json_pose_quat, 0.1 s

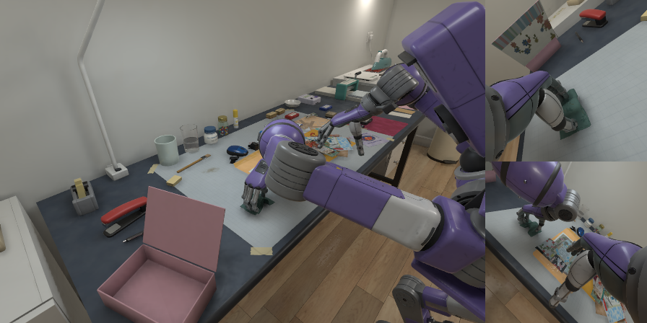R 460 -30 162, -1 0 -100, 97 26 -1, 96, tips 15 -12 123, 21 106 124, 4 106 125, -13 107 122. L 600 188 16, 0 0 -100, 4 -100 0, 49, tips 16 -14 124, 21 -79 126, 4 -78 125, -13 -78 122. Camera 176 649 526, 62 -60 -51, -71 -71 -4
{"right": {"position": [0.460, -0.030, 0.162], "rotation": [0.003, -0.609, -0.793, 0.003], "gripper": 0.096, "thumb": [0.015, -0.012, 0.123], "index": [0.021, 0.106, 0.124], "middle": [0.004, 0.106, 0.125], "ring": [-0.013, 0.107, 0.122]}, "left": {"position": [0.600, 0.188, 0.016], "rotation": [0.002, -1.000, -0.020, -0.001], "gripper": 0.049, "thumb": [0.016, -0.014, 0.124], "index": [0.021, -0.079, 0.126], "middle": [0.004, -0.078, 0.125], "ring": [-0.013, -0.078, 0.122]}}

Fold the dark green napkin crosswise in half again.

{"left": {"position": [0.600, 0.189, 0.014], "rotation": [0.001, -1.000, -0.020, 0.000], "gripper": 0.030, "thumb": [0.017, -0.024, 0.125], "index": [0.021, -0.069, 0.126], "middle": [0.004, -0.069, 0.126], "ring": [-0.013, -0.069, 0.122]}}
